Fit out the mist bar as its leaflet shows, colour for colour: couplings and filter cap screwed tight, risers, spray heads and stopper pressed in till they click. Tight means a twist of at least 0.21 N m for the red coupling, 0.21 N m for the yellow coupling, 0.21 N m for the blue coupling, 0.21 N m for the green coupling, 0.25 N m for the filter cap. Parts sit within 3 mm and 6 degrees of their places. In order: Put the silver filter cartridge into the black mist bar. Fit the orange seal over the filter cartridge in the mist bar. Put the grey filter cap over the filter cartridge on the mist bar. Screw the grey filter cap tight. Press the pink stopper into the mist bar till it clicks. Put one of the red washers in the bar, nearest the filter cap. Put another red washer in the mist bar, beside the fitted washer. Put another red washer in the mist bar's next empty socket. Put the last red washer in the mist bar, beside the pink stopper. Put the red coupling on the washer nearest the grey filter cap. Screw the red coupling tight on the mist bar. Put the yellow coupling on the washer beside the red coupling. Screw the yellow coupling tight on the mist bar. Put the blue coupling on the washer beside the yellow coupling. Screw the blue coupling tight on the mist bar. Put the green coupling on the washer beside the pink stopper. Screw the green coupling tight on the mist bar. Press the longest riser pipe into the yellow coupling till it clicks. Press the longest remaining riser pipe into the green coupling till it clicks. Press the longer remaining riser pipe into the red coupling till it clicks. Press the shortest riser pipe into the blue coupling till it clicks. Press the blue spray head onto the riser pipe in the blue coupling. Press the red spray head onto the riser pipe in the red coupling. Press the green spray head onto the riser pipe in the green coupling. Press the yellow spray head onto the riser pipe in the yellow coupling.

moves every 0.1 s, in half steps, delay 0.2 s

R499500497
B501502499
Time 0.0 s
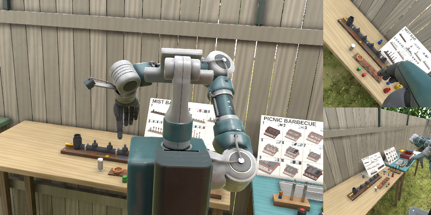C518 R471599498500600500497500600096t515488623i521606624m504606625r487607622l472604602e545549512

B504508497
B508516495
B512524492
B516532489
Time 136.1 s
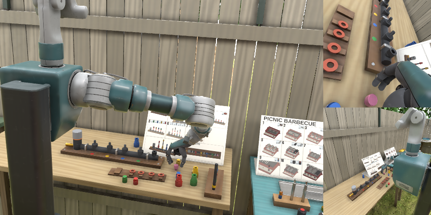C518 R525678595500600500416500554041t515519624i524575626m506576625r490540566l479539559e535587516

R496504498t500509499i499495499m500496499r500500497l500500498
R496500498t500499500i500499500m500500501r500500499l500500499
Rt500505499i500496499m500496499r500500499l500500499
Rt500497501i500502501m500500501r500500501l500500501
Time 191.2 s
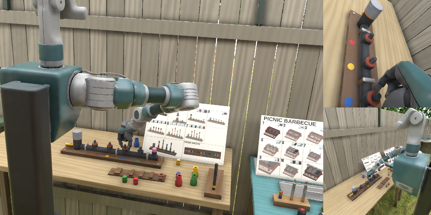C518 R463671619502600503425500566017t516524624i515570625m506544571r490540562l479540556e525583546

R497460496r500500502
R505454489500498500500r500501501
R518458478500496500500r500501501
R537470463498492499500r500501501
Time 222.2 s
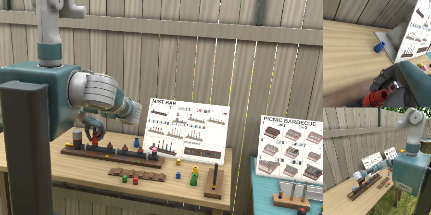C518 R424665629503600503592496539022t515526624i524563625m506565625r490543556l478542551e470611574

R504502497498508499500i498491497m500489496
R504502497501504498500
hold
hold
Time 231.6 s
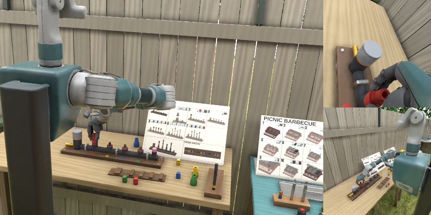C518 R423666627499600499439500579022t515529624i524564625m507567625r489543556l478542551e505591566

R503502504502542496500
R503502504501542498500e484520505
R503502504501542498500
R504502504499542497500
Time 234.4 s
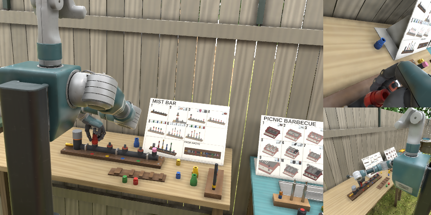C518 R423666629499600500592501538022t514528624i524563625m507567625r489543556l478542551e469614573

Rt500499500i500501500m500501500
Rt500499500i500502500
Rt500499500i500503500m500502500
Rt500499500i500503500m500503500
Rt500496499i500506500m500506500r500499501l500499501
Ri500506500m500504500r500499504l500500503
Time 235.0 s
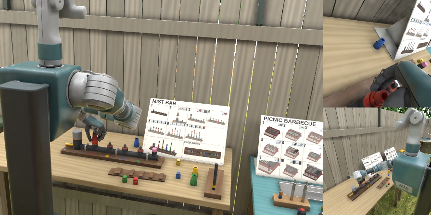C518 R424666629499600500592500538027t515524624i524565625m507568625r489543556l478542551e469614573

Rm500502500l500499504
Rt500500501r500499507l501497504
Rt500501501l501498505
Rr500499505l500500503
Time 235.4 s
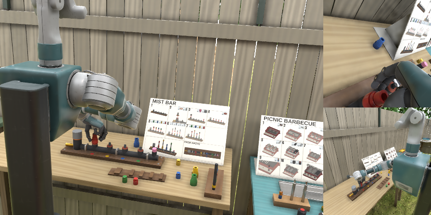C518 R424666629500600500593500538037t515520624i524571625m507573625r490542559l478541553e469614573

Rl500500503
hold
hold
R499500497500486500500l501500501
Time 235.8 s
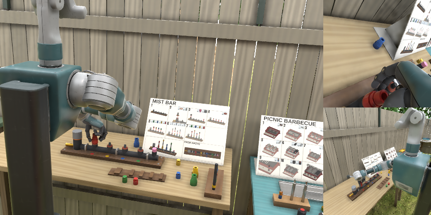C518 R424666629500600500592500538036t515521625i524572625m507573625r490540565l478540558e469614573

R500500496500470500500
R501498494500450500500e549484496
R500498496502432501500e564476494
R499498497502414501500e578470488
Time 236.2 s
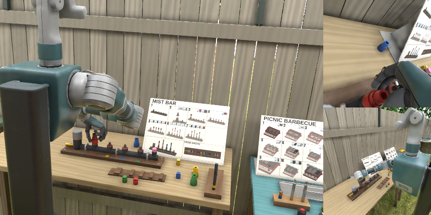C518 R424666628500600499586500551036t515521625i524572625m507573625r490540566l479539560e472614572

R498500499500402500500e586466481
R498500499500396500500e588460477
R498498499500394500500e582458474
R499498497500394500500e575454475
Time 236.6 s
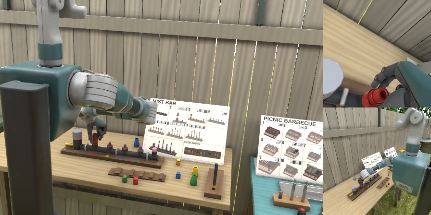C518 R424666628500600500540500592036t515521625i524572625m507573625r490540566l479539560e487608570

R498498499499396502500e561448481
R498498499499402502500e543444490
R496498500501410503500e523432507
R496498500501420503500e506428519
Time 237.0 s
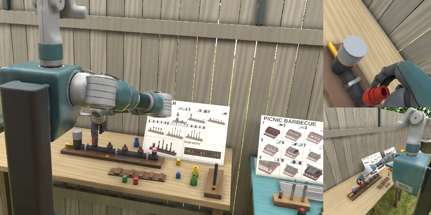C518 R424666628501600499466501594036t515521625i524572625m507573625r490540566l479539560e502599566

R499498502501434503500
R501496503499444502500
R499498502500446500500
R497498501500440500500e490540497
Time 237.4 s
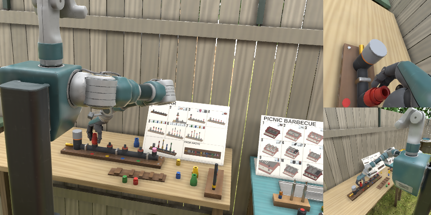C518 R424666628501600500423500564036t515521625i524572625m507573625r490540566l479539560e504585568

R496500498500434500500e486578488
R497498496499430502500e474580494
R497500496500418500500
R496500498500404500500
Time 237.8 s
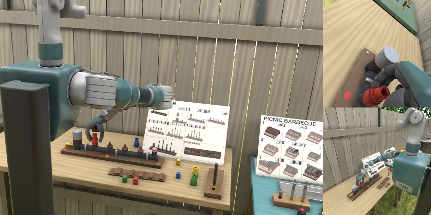C518 R425666628501600500403501525036t515521625i524572625m507573625r490540566l479539560e502591568

R496498500500396500500
R496498498500396500500
R496498498500412500500e404488544
R499498497501436498500e424484531
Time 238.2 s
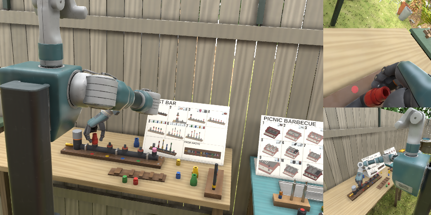C518 R424666628500600500409499459036t515521625i524572625m507573625r490540566l479539560e489599573

R501498498501464498500e451490518
R501498498501484498500e474496507
Re488500505
hold
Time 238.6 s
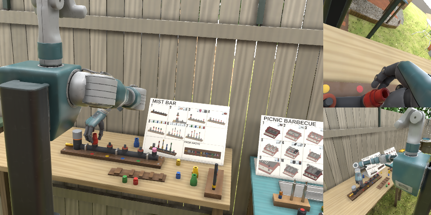C518 R424666628499600500432499427036t515521625i524572625m507573625r490540566l479539560e475597579

R496500498
hold
hold
hold
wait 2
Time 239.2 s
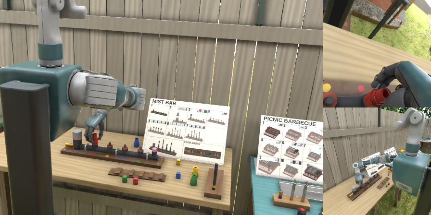C518 R424666628500600500432500426036t515521625i524572625m507573625r490540566l479539560e474597580

Rt500505500i499497501m500497501
Rt500506500i499496501m500496501
Ri500496500m500495500
Rt500505500i500494500m500494500
Rt501500500i500494500m500499500
Ri500494500
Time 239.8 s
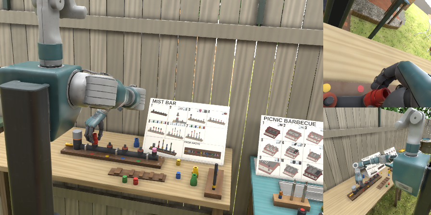C518 R424666628500600500432500426028t515526625i524568626m507570626r490540566l479539560e474597580

Rt501508498i499497499m499495498l500500499
R498500499t501518495i499494497m499491496r500500497l500500497
Rt501521494i498492497m499489496
Rt501519494
Rt502518495m500490497r500500497l501501498
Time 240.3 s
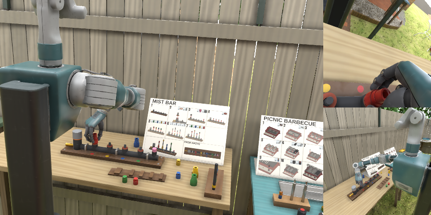C518 R424666628500600500432500426025t515527624i524566626m506568626r490540565l479539559e474597580

Rl501501498
Rr500500497l501501498
Rr500501497l500500498
hold
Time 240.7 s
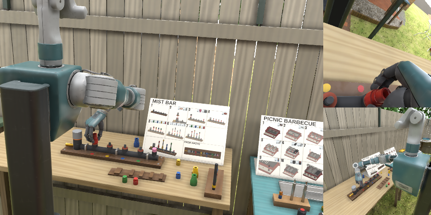C518 R424666628500600500432500426024t515528624i524566625m506568625r490540561l479540555e474597580

R497500496500504500500t501518495r500501497l500500498
R497498496500510500500
R497498496500518500500
R498498499500524500500r500501498l500501498
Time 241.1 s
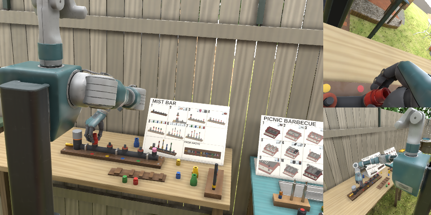C518 R424666628500600500431500428024t515528624i524566625m506568625r490541558l479540553e474597580

R498500499500532500500
R496500498501536498500
R496500498500538500500
R496500498500540500500
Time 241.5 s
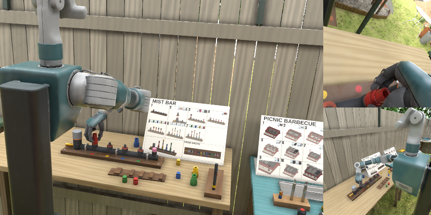C518 R424666628500600500419500442023t514528624i524566625m506568626r490542556l478541551e479598578

R497500501500540500500e538500483
R497500501500540500500e535496484
R496500500500540500500i499491497r500501500
R498500499502540501500t501521493i499489497m500489496
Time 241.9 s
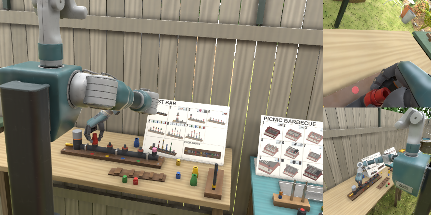C518 R424666628500600500406500467023t515528624i524566625m506568626r490542556l478541551e488599574

R498500499502538501500t501524492i498488497m500488496
R498500499500538500500t502525491i498488496m500487495
R497500501501540498500l500501500
R497500501501540498500t502523492m500488495
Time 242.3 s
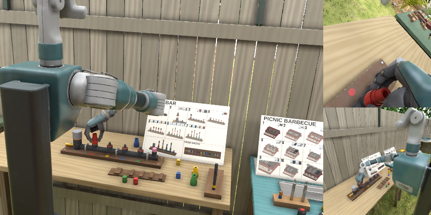C518 R424666628500600500400500494023t515528624i524566625m506568626r490543556l478541551e495598570

R497498501500540500500t502525491m500487495e523486489
R497498501500538500500e520482492
R497500501502538501500e519482494
R497500501503540499500
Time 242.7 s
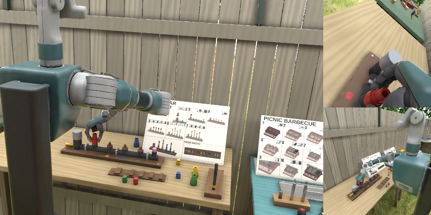C518 R424666628500600499403500523023t515528624i524565625m507567625r490543556l478542551e500597567

R497500501501540498500
R497500501500540500500
R499500502500540500500
R499500502500540500500
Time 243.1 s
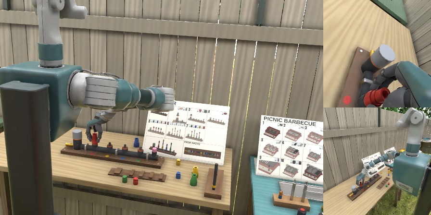C518 R424666628500600500413500549023t515528624i524565625m507567625r490543556l478542551e503593567

R498500504501540498500
R499500502501540498500
R499500502501540498500
R499500502501540498500
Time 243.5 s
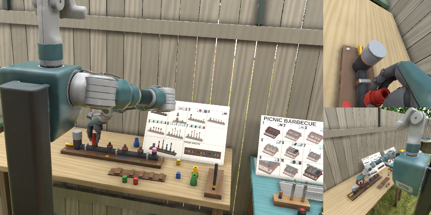C518 R423666628500600500430500571023t515528624i524565625m507567625r490543556l478542551e505592566

R499500502501540498500
R501500503501540498500
R501500503501540498500
R501500503501540498500
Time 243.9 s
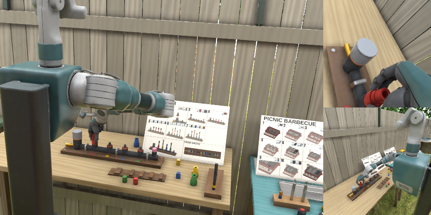C518 R423666628500600500453500588023t515528624i524565625m507567625r490543556l478542551e504598564

R501500503501540498500m499489496e482518504
R501500503501540498500
R501502503501540498500
R501500503499540497500
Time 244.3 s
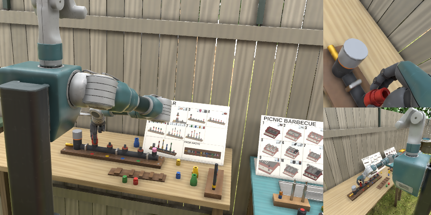C518 R423666628499600500479500598023t515528624i524565625m507567625r490543556l478542551e501603564

R501500503499540497500
R501502503499542497500
R501502503501542498500e470514512
R501500503501540498500
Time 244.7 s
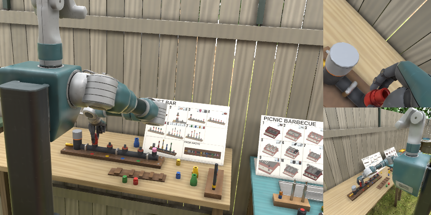C518 R423666628499600500507500600023t515528624i524565625m506567625r490543556l478542551e496607565

R503500504499540497500
R504502502499540497500
R504502502499540497500
R504500502499542497500
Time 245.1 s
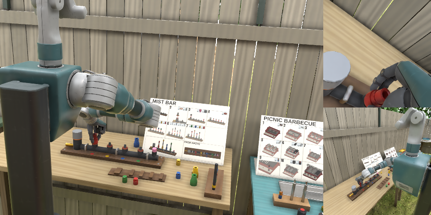C518 R423666628499600500534500594023t514527624i524564625m506566625r490543556l478542551e490610567

R504500502499538497500
R504500502501534498500e470506510
R504500502501528498500
R504502502499520497500
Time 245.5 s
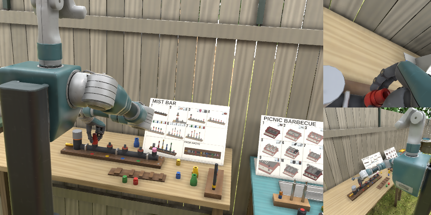C518 R423666628499600500558501581023t514527624i524564625m506566625r490543556l478542551e483614568

R504502500499512497500
hold
hold
Rt503518495i498494499m500493498
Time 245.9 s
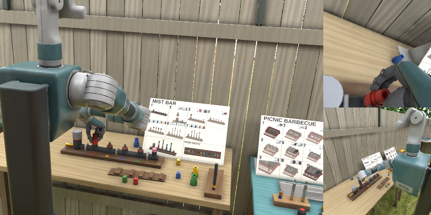C518 R423667628499600501568500574023t513527624i524564624m506566625r490543556l478542551e480614569

Rt501504499i500499499m500498499
Rt500499500i500501500m500501500
R503502499t500499500i500501500m500502500
Rt500499500i500503500m500503500
Ri500503500m500503500
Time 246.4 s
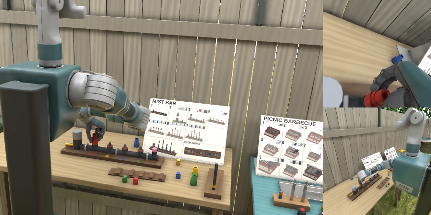C518 R423667629499600501568500573025t514525624i524564624m506566625r490543556l478542551e480614569

Rt500497499i500505500m500505500r500499502l500499501
R499500497t501497499i500505500m500503500r500500504l501497503
Ri500504500m500502500r500499504l501498506
Rt501500500i500502501r500498506l501499504
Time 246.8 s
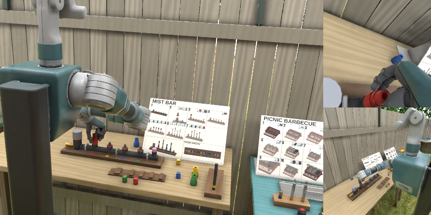C518 R424667629500600500568500573032t514522625i524568625m506570625r490543556l478542551e480614569

Ri500501501r500498505l500500502
Rr500499504l500500502
hold
Rr500500502
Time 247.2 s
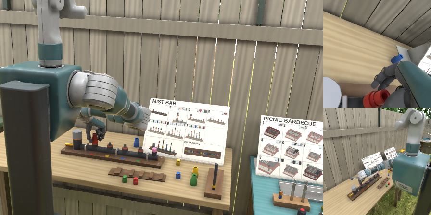C518 R424667629500600500568500573036t514520624i524572625m506572625r490540563l479540556e480614569

Rl500500502
Rt500503500i500496500m500497500l501499502
Rt500504500i500494500m500495500
Rt500504500
Rt500499500i500494500m500495500
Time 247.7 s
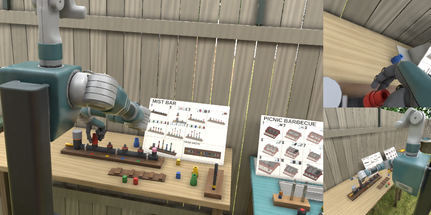C518 R424667629500600500568500573033t515522624i524570626m506571625r490540566l479539559e480614569

Ri500494500m500495500
Ri500494500
Ri499500499m500495500
Rt501508499i499495498m500497499
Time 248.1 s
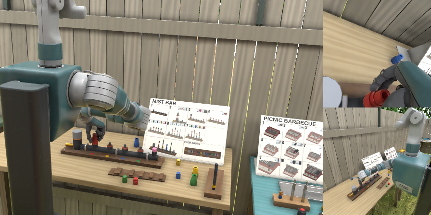C518 R424667629500600500568500573028t514521624i524564626m506565625r490540566l479539559e479614569

Rt502520495i498490496m500492496r500500497l500501498
Rt503527493i498486496m499489495l500500497
Rt502521495i498488497m500491496l501500497
Ri498487497m500490496r500500497l501500498
R498498499500504500500i498487496m500490496r500500497l501501498
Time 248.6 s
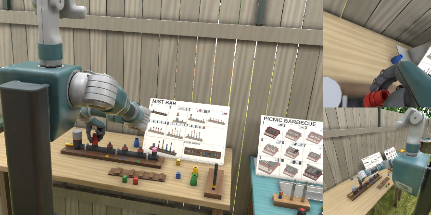C518 R424667629500600500568500573024t514524624i524562625m506563625r490540564l479539558e480614569

R498500499500508500500l500500498
R498500499500512500500t502521494r500500497l500500498
R498500499500516500500
R499500497500518500500t503521494i497489496r500501497l500501498
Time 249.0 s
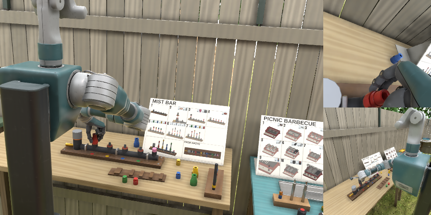C518 R424667629500600500570500572023t514524624i525561626m506563625r490540561l479540555e479615569

R496500498500518500500
R498500499500518500500
R498500499500518500500t504522494i497488496r499501498l500501499
R496498498501518498500t505523493i497487495m500489495l500501499
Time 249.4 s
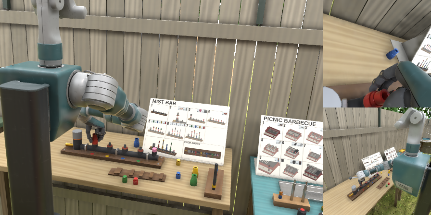C518 R424667629500600500578500563023t514524624i525562626m506563625r491541558l479540553e476616570

R496498498499518497500t504521494i497488496m500491496
R498500499498514499500t504521494i498488496r500502499l500501499
R498498499500508500500
Rt504522494m499490496
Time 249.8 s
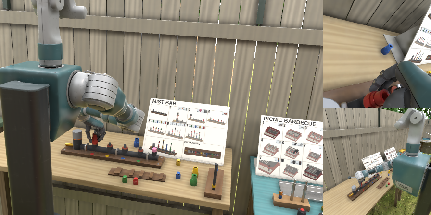C518 R424667629500600500585500552023t514524624i524562626m506563625r490542556l478541551e472617570

Rt504521494m499491496
hold
hold
hold
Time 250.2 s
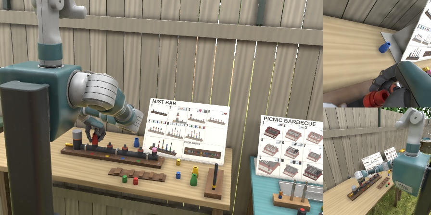C518 R424667629500600500587500549023t514524624i524562626m506563625r490543556l478542551e471617570

hold
R497498501
hold
Rt504522494
Rt505525493i497486495m500489496
Rt505528491i497484494m500488495
Ri497485494
Rt502513497i499493498m500495498
Rt500499500i500501500m500501500
Rt500499500i500502500
Rt500499500i500502500m500502500
R498498499t500499500i500502500m500502500
Rt501497500i500504500m500504500
Rt501495500i500509500m500508500r500498504l500498504
Rt502497500i499508500l500499503
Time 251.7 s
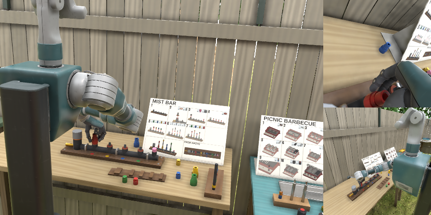C518 R424666629500600500587500549029t513521624i525564626m506565625r490543556l478542551e471617570

Rt501500500m501504500r500498507l501498506
Rt501503500r500500504l500500503
Rr500500504l500500503
Rr500500502l500500502
